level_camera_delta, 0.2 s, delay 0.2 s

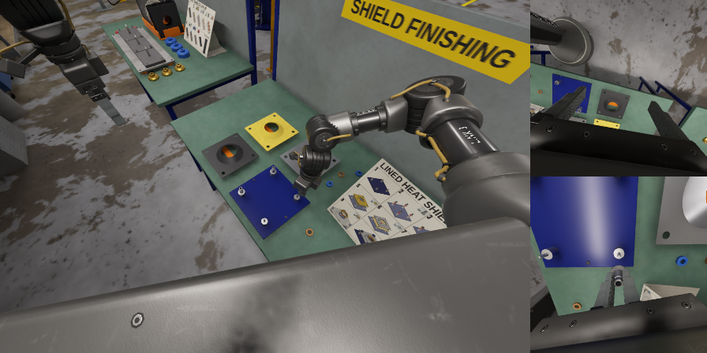R 148 645 338, 0 100 0, 65 0 76, 15. L -388 310 398, 0 100 0, -64 0 76, 110. Base. Head -10 58. Camera 773, 0 85 53, 100 0 0

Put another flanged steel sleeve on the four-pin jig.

R489503513501500500485 L500500500 B500500500
